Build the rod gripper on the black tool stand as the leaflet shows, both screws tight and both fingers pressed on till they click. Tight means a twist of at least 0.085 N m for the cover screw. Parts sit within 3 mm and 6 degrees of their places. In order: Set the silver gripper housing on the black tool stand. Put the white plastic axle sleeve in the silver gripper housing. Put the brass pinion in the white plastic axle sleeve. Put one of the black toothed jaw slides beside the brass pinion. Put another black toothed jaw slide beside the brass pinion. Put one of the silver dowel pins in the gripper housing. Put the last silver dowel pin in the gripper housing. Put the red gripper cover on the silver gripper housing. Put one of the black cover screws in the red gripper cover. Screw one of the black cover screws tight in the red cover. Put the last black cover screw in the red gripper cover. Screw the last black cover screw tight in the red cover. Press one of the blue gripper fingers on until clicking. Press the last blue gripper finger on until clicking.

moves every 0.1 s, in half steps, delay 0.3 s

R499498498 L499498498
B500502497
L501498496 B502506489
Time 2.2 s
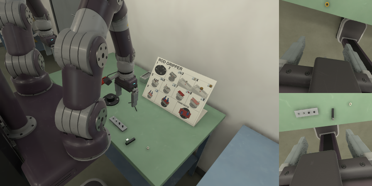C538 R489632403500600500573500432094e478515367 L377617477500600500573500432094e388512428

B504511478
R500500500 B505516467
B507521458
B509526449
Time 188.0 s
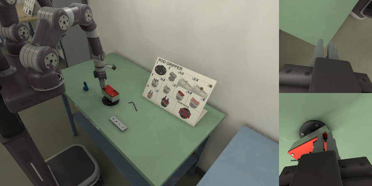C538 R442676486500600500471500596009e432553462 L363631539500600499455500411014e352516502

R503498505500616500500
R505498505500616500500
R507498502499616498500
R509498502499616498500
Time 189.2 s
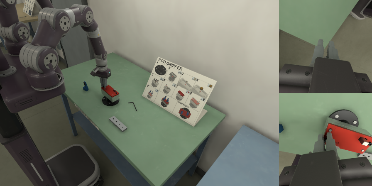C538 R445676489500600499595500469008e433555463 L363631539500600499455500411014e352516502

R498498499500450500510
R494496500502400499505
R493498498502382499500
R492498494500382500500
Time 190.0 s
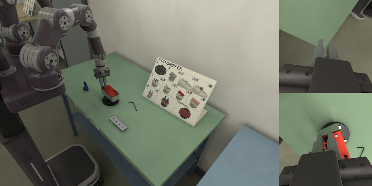C538 R443676489500600500583500556013e432554463 L363631539500600499455500411014e352516502

R497500490501384502500
R499500490500382500500
R501498489500384500500
R504498491501400502500
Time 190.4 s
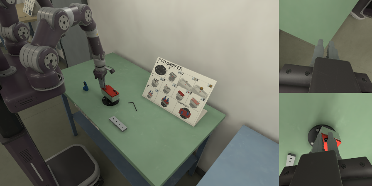C538 R442676487500600500509500600013e432553463 L363631539500600499455500411014e352516502

R501498496502482499500
R499498502502570499487
R497498505500610500500
R498498507500616500500
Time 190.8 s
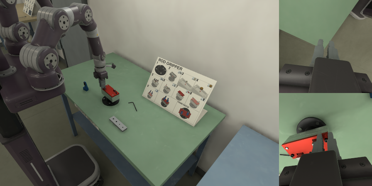C538 R443676486500600500439500580013e432553462 L363631539500600499455500411014e352516502

R500498506500616500500
R502498506500616500500
R503498505499618498500
R505498505499616498500
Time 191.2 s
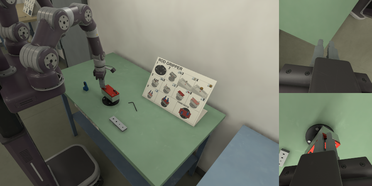C538 R442676487500600500504500600008e432553463 L363631539500600499455500411014e352516502

R507498502500616500500
R509498502502616499500
R508498500502616499500
R508498498499608498500
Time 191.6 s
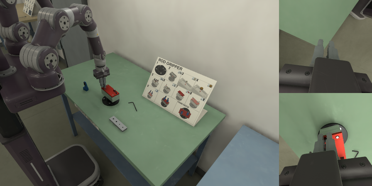C538 R443676489501600499586500551008e432554463 L363631539500600499455500411014e352516502

R506498498499568498500
hold
R501498498502504499500
hold
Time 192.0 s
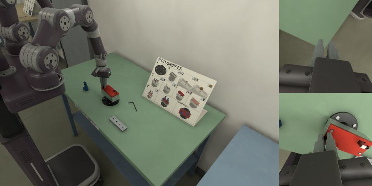C538 R445676489500600499596500474009e433554463 L363631539500600499455500411014e352516502

hold
R498498499500450500510
R493498498500402500505
R491498496500384500500
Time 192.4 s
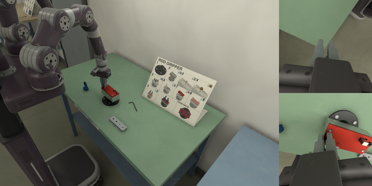C538 R445676489500600500595500469008e433554463 L363631539500600499455500411014e352516502

R492498494500390500486
R495498495500432500500
R499498498500476500500
R501498498
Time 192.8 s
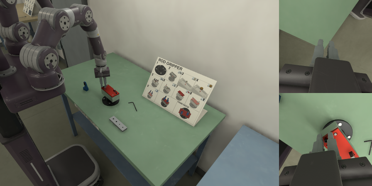C538 R443676489500600500593500536008e432554463 L363631539500600499455500411014e352516502

R501498498500508500500
R504498499500550500500
R508498500502594499500
R510498497501614498500
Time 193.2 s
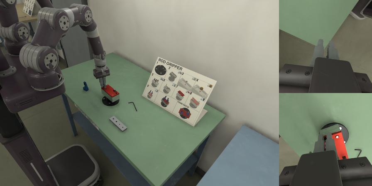C538 R443676489500600499584500554008e432554463 L363631539500600499455500411014e352516502

R509498495499610498500
R505498497500570500500
R502498499500524500500
hold
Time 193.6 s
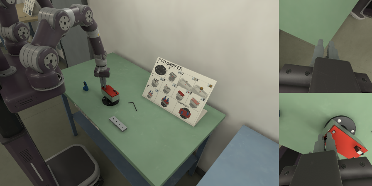C538 R444676489500600500599500489008e433554463 L363631539500600499455500411014e352516502

hold
R498498499502452499510
R494498500502402499505
R493498496500384500500
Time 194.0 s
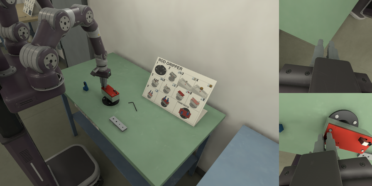C538 R445676489500600499595500469008e433554463 L363631539500600499455500411014e352516502

R492498494500390500486
R495498495500432500500
R499498498500476500500
hold
